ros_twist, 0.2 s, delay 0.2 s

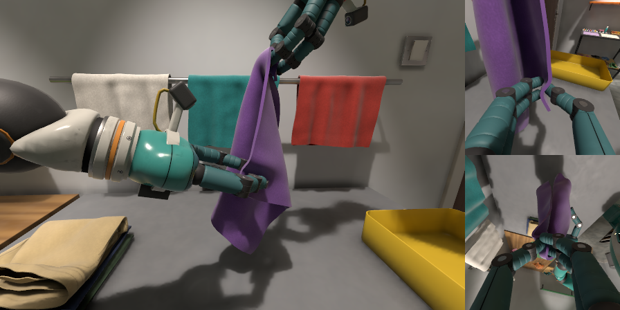R 505 -84 1142, 4 53 -85, -95 -25 -20, 0, tips 0 -5 143, 12 4 144, -12 10 146. L 445 -44 984, 34 -88 -34, -93 -36 0, 0, tips 0 11 147, 12 -6 148, -12 -6 147. Base. Head -3 15. Camera 201 -5 1083, 96 -5 -26, -5 -100 0

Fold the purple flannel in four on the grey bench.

right_twist: {linear: {x: 0.000, y: 0.000, z: 0.000}, angular: {x: 0.00, y: 0.00, z: 0.00}}
right_gripper: {position: 0.000}
right_thumb: {thumb_x: 0.000, thumb_y: 0.000, thumb_z: 0.000}
right_index: {index_x: 0.000, index_y: 0.000, index_z: 0.000}
right_middle: {middle_x: 0.000, middle_y: 0.000, middle_z: 0.000}
left_twist: {linear: {x: 0.000, y: 0.000, z: 0.000}, angular: {x: 0.00, y: 0.00, z: 0.00}}
left_gripper: {position: 0.000}
left_thumb: {thumb_x: 0.000, thumb_y: 0.000, thumb_z: 0.000}
left_index: {index_x: 0.000, index_y: 0.000, index_z: 0.000}
left_middle: {middle_x: 0.000, middle_y: 0.000, middle_z: 0.000}
cmd_vel: {linear: {x: 0.000, y: 0.000}, angular: {z: 0.00}}
head: {pan: 0.00, tilt: 0.00}
